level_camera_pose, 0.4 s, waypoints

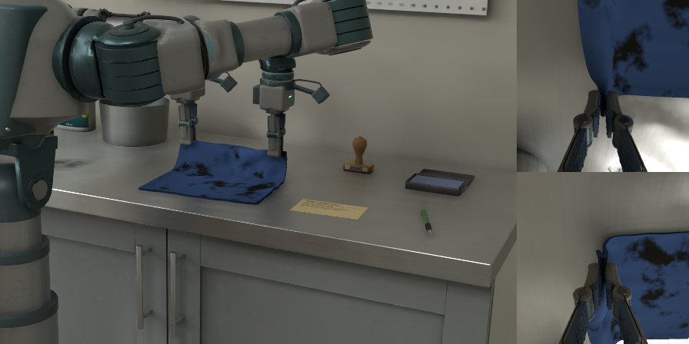R 44 413 1690, 0 100 1, -36 1 -93, 4. L -138 410 1761, 2 100 1, -34 1 -94, 5. Camera 479, 1 26 96, 100 -2 0
R511603673500600501464501407004 L466603690502600501466501406005

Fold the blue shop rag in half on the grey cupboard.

R505602656499600500464500407001 L459601674501600500466500406007
